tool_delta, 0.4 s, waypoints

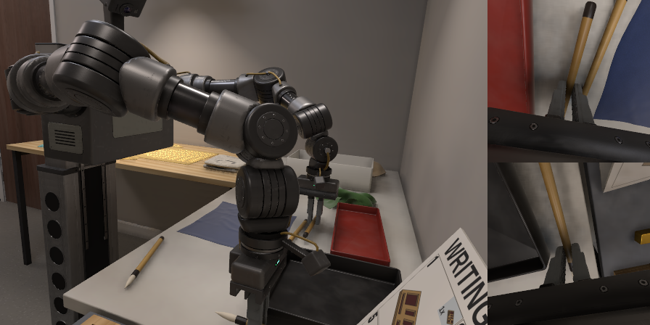R 38 342 428, 0 100 0, -41 0 -91, 11. L 220 350 870, 1 100 0, -91 1 41, 11. Base. Camera 1161, 1 22 98, 100 -5 0

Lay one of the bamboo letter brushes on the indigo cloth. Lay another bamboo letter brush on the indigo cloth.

R494494464500500494489 L515526478500500499489 B500500500
